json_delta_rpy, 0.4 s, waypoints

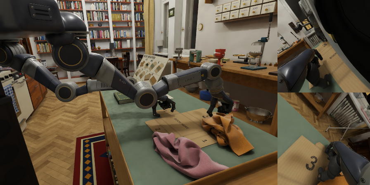R 489 -640 12, -22 7 -97, 74 -64 -21, 38, tips 15 11 113, 15 84 114, 6 44 75, -10 40 66, -22 39 59. L 406 -413 15, 2 -35 -94, -51 80 -31, 36, tips 15 -12 113, 15 -83 114, 7 -44 74, -10 -40 66, -21 -39 59. Base. Camera -268 -640 368, 83 46 -32, 48 -88 -4

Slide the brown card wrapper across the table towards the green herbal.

{"right": {"position": {"x": 7.8, "y": 41.7, "z": -2.5}, "rotation": {"roll": 0.7, "pitch": 0.6, "yaw": 3.2}, "thumb": {"thumb_x": -0.2, "thumb_y": 0.2, "thumb_z": 0.2}, "index": {"index_x": 0.5, "index_y": 0.2, "index_z": 0.5}, "middle": {"middle_x": 0.0, "middle_y": 0.0, "middle_z": 0.1}, "ring": {"ring_x": -0.4, "ring_y": 0.0, "ring_z": -0.6}, "little": {"little_x": 0.7, "little_y": 0.2, "little_z": -0.6}}, "left": {"position": {"x": -1.7, "y": 36.0, "z": -2.0}, "rotation": {"roll": 0.4, "pitch": 0.3, "yaw": 2.8}, "grip": 0.40, "thumb": {"thumb_x": -1.0, "thumb_y": 3.0, "thumb_z": 0.0}, "middle": {"middle_x": -0.5, "middle_y": 0.0, "middle_z": 0.0}, "ring": {"ring_x": -0.1, "ring_y": 0.0, "ring_z": 0.5}, "little": {"little_x": -0.1, "little_y": -0.2, "little_z": -0.1}}, "base": {"forward": 0.1, "left": 0.0, "turn_left": 0.0}}
